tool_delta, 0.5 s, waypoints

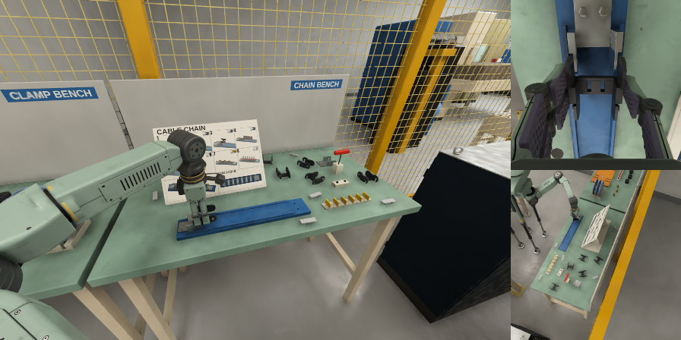R -175 431 446, -3 99 11, -25 -11 96, 55. Base. Head -20 31. Camera 502, 0 52 85, 100 0 0

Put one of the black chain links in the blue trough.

R499500525513500500490
